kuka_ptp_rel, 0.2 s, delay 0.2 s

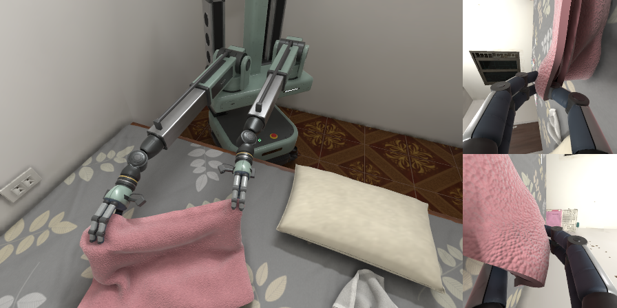R joints 50 85 264 66 -16 -68, 683 -831 156, 80 -56 -20, 16 -12 98, 8, tips 0 -17 146, 12 8 148, -12 8 148. L joints -45 85 270 -66 -15 68, 739 -443 157, 84 -51 -19, -16 10 -98, 0, tips 0 7 146, 12 -8 147, -12 -6 147. Torso joints 193. Camera 1067 -612 775, -63 28 -73, 39 92 1

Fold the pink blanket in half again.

R: PTP_REL {A1 0.17, A2 0.00, A3 -1.2, A4 -1.37, A5 -0.59, A6 1.09}
R: GRIP(0.0)
L: PTP_REL {A1 -0.13, A2 0.05, A3 -1.0, A4 1.96, A5 -0.65, A6 -1.97}
